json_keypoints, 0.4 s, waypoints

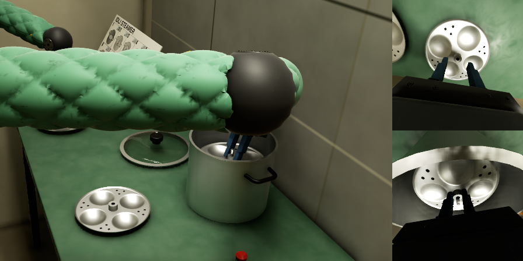R 780 -176 912, -37 -9 -92, 22 -98 0, 21. L 498 398 846, 0 0 -100, 0 -100 0, 46. Base. Camera 190 -975 1485, 46 76 -46, 88 -48 7
{"right": {"points": [824.8, -166.3, 1022.7, 775.8, -156.6, 911.7, 784.7, -196.3, 911.8]}, "left": {"points": [498.4, 398.9, 966.1, 498.1, 365.7, 846.3, 498.1, 431.3, 846.0]}, "base": [0.0, 0.0, 0.000]}

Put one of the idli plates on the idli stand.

{"right": {"points": [824.2, -166.4, 999.2, 777.5, -166.8, 888.2, 781.9, -186.3, 888.2]}, "left": {"points": [498.4, 399.0, 966.5, 498.2, 365.8, 846.6, 498.2, 431.4, 846.4]}, "base": [0.1, 0.0, 0.000]}
